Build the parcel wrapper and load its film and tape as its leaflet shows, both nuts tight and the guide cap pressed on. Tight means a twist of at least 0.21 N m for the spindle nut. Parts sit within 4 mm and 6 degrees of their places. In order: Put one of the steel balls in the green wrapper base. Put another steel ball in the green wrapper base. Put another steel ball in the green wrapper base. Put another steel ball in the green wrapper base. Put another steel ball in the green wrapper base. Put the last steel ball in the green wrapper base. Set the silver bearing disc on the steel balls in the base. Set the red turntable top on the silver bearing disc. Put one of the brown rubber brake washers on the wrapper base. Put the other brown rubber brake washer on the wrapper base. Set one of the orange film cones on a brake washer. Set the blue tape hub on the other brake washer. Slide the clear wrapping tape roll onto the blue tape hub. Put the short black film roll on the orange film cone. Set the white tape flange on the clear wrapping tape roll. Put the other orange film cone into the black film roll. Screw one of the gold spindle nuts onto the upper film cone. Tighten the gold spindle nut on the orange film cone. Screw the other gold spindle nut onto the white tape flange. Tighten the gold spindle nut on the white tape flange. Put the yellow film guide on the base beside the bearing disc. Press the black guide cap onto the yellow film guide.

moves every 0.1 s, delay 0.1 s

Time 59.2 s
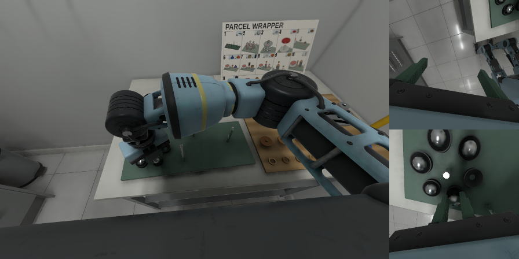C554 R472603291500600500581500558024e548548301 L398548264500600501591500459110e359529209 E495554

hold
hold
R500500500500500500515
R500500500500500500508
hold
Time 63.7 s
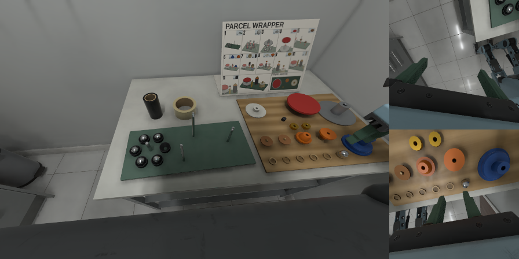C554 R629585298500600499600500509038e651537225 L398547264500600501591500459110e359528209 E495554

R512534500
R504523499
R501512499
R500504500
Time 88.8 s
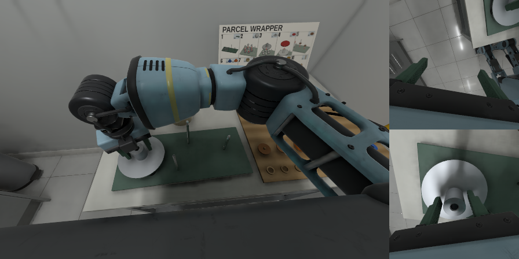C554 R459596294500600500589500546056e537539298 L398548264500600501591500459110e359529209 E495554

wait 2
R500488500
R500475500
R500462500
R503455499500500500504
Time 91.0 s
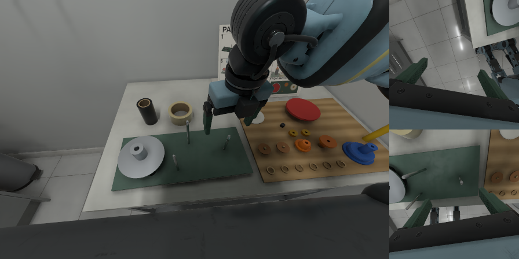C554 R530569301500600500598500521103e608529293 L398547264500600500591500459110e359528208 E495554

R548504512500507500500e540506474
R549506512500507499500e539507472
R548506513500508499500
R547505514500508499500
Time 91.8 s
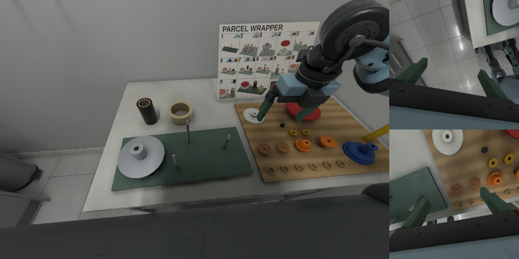C554 R571575314499600499600501497108e634536270 L398547264500600501591500459110e359528209 E495554

R544509522501509499500e512502483
R544510521501508499500e510502485
R544511520500508500500
R544512521500509500500
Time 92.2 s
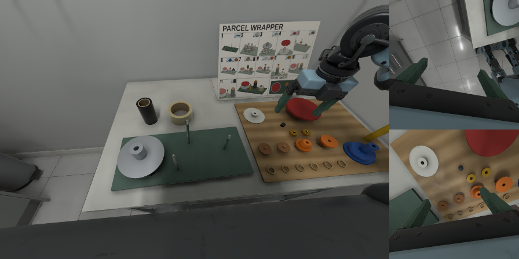C554 R590579323500600499599500485108e639537264 L398547264500600501591500459110e359528208 E495554

R544510522500509500500
R544510522501508499500
R539517520501507499500
R531526515500506500500
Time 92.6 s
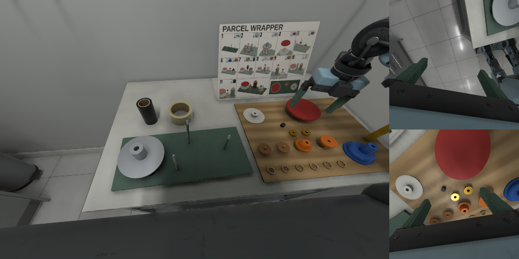C554 R609584333500600500596500472108e640539262 L398547264500600501591500459110e359528208 E495554

R516527508
R505522503501501499500
R499512500
R499504499
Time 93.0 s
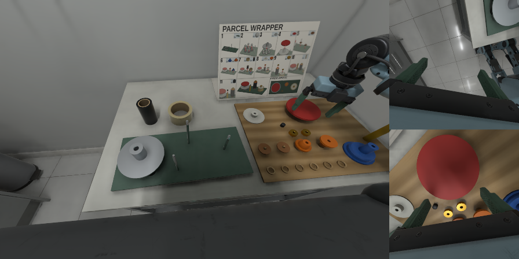C554 R616594336500600500595500468108e640542262 L398547264500600501591500459110e359528208 E495554

hold
hold
R499501500500500500496
R499502500
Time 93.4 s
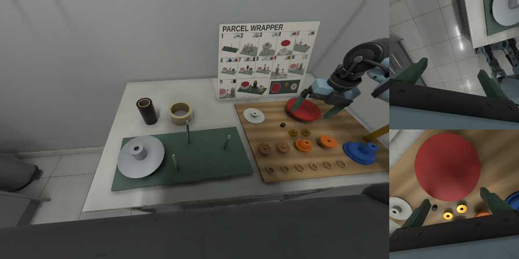C554 R615595335500600500595500468106e640542262 L398547264500600501591500459110e359528208 E495554

R498502500500500500506
R498503500
R499504501
R500505501
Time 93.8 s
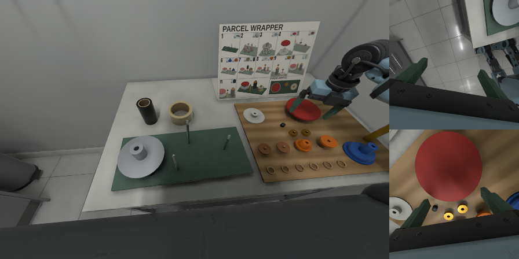C554 R615596335500600500595500468110e640542262 L398547264500600501591500459110e359528208 E495554

R500505500
R499505500
R500505500
R500505500
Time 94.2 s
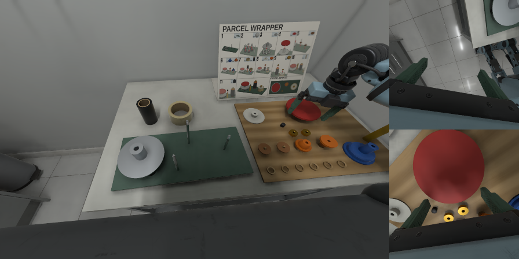C554 R614598336500600500595500468110e640543263 L398547264500600501591500459110e359528208 E495554

R500505500
R500505500e499498502
R500506500
R501505501
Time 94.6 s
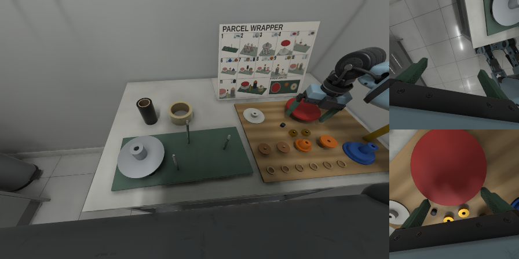C554 R614601336500600500595500468110e639543263 L398548264500600501591500459110e359529209 E495554

R501506501
R500504501
R500503501
hold
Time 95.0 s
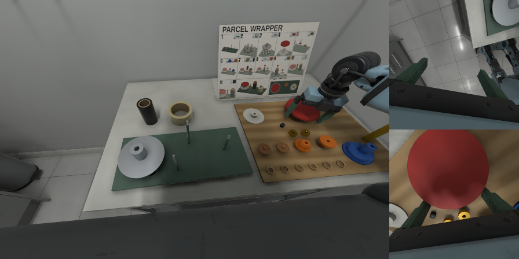C554 R615603336500600500595500468110e639544263 L398548264500600500591500459110e359529209 E495554

hold
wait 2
R501500501
R501500502
R501500502
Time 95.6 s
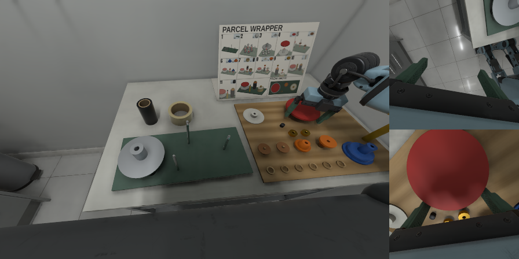C554 R615603337500600500595500468110e639544263 L398548264500600501591500459110e359529209 E495554

hold
hold
hold
R500500500500500500492
hold
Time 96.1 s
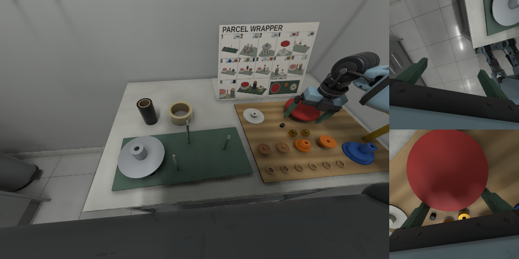C554 R615603337500600500595500468109e639544264 L398548264500600501591500459110e359529209 E495554

hold
hold
R500500501500500500492
hold
hold
R500500501500500500504
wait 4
R500499500
R499498500
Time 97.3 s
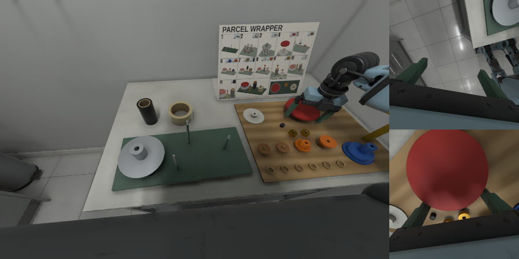C554 R615603337500600500595500468107e639544264 L398548264500600501591500459110e359529209 E495554

R499496500
R499496500
R500497500
R500499500500500500504
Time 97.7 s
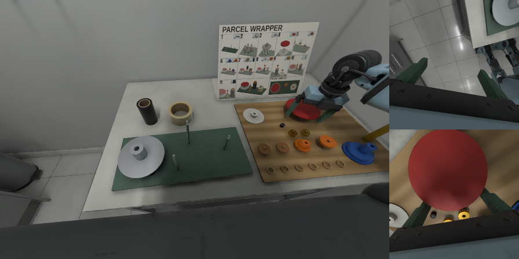C554 R615602337500600500595500468106e639544263 L398548264500600501591500459110e359529209 E495554

hold
hold
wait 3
R500502501
R500503501
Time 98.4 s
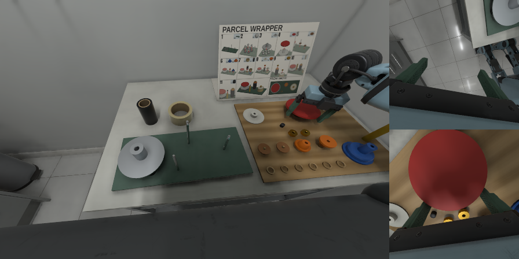C554 R615602337500600500595500468105e639544263 L398548264500600501591500459110e359529209 E495554

R500504501
R500504501500500500514
hold
R500501501
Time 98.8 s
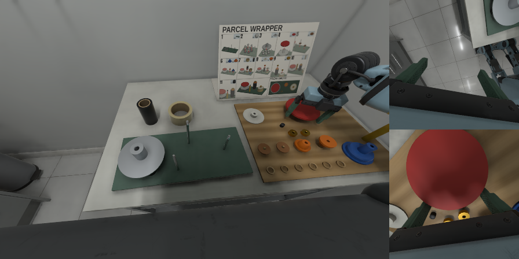C554 R615603337500600499595500468110e639544264 L398548264500600501591500459110e359529209 E495554

R500500499
R499500498
hold
R500500499
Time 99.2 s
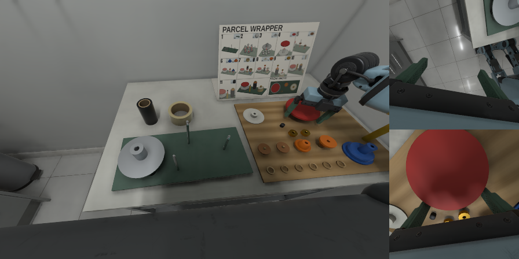C554 R615603336500600500595500468110e639544263 L398548264500600501591500459110e359529209 E495554

hold
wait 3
L500500501500500499500
L501501503501499497500
L501503505502498496500
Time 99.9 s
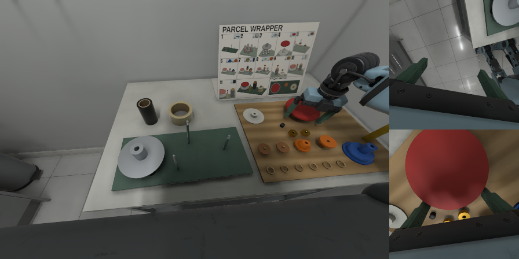C554 R615603336500600499595500468110e639544263 L398548265501600501591500459110e359529209 E495554

L501503508503498494500
L502503511503497492500
L503504513504497490500
L504505515505497489500e499521506
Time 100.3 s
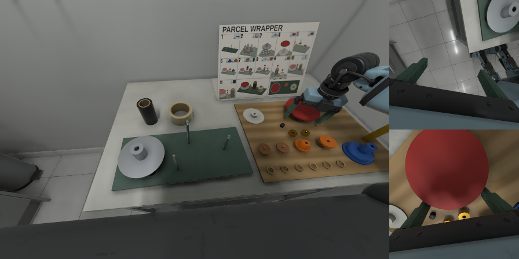C554 R615603336500600499595500468110e639544263 L399549269511599505592492463110e358535210 E495554

L505506519505497487500e500525510
L507506523504497486500e500527513
L509508526504496484500e503529517
L512507530504497484500e504530520
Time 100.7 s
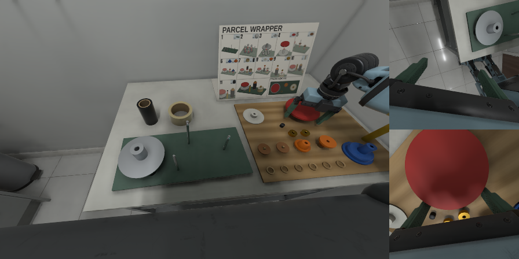C555 R615603336500600499595500468110e639544263 L402551277530595512591476466110e359546215 E495554

L514509533503498484500e507532526
L519511536501499484500e509532532
L523511538500500485500e512529535
L529511539500502486500
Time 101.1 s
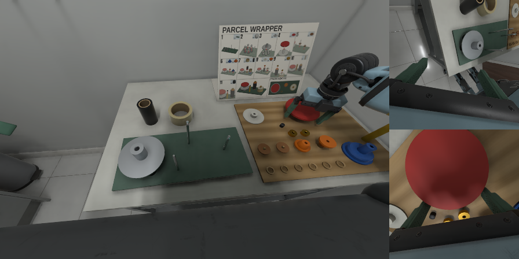C554 R615603336500600499595500468110e639544263 L409556292552584516583455467110e363559228 E495554

L535510539499503487500
L541510540498505489500e523518545
L548508539497506492500e527512547
R500500500 L554506537497507494500e531506549
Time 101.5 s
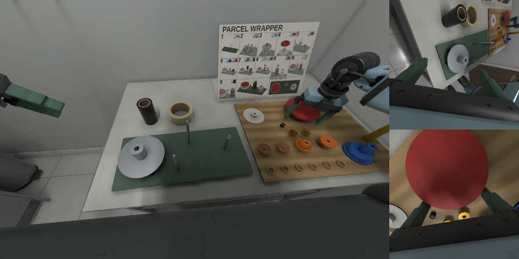C554 R615603336500600500595500468110e639544263 L425560309567574510572440464110e373567248 E495554

L560504535498507496500e534501549
L565502532498508499500e537496548
L568500527498508501500e539490547
L569499522499508504500e541484543
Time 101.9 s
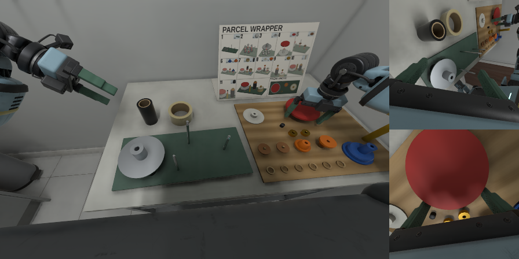C554 R615603336500600499595499468110e639544263 L452562324570571498564436459110e389566270 E495554

L569499517501509506500e543480539
L568498512502508508500e544475535
L566500508503507510500e545473530
L562500505504507511500e545471525
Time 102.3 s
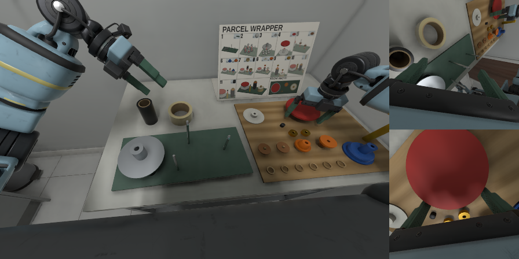C554 R615603336500600499595500468110e639544263 L481561330561578490565443450110e409555285 E495554

L556501503506506512500e544470520
L550501502507505513500e542470516
L545501501507504513500e540470511
L540503500508503512500e537472507
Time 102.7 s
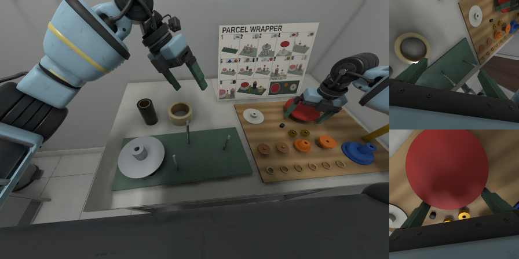C554 R615603336500600499595499468110e639544263 L505562332545589492569460440110e428542293 E495554

L534501500509503512500e536473504
L528502501508502511500e533477502
L524501502508502510500e530479500
L520500501508501509500e525481498
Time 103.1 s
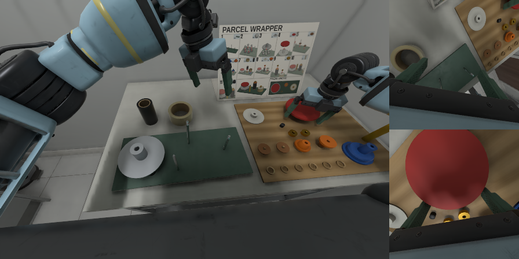C554 R615603336500600499595500468110e639544263 L519562332528596502572480433110e442531293 E495554

L516500501508501508500e521483497
L513500502507501507500e518486497
L510501502505501505500e515490497
L507500501504500504500
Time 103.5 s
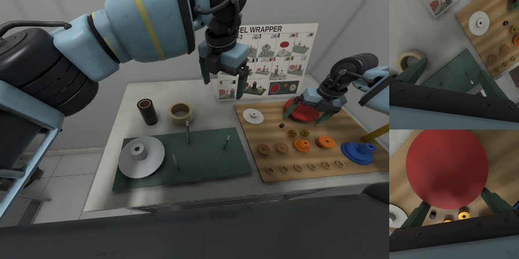C554 R615604336500600499595499468110e639545263 L526563333517598512572496431110e451526292 E495554

L504499500
L501499500501500501500
hold
L500500501
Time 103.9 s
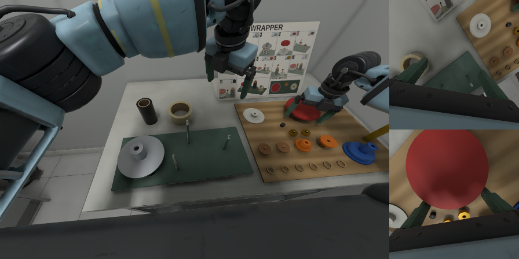C554 R615602336500600500595500468110e639544263 L528562333514598514572500431110e452524292 E495554

hold
L500500500500500500497
R500493500
R499483500 L500500500500500500494
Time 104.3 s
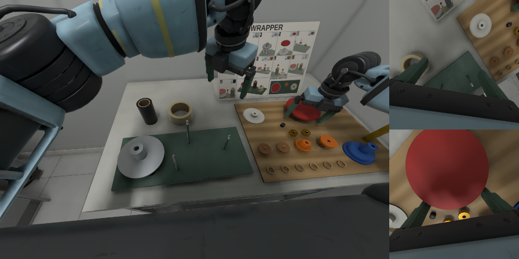C554 R615602336500600499595500468110e639544263 L528562333514598514572500431107e452524292 E495554

R498471500
R497462500500500500491 L500500500500500500495
R492458504499501501500e495486508
R484461508497504502478e489485517 L500500500501500500494
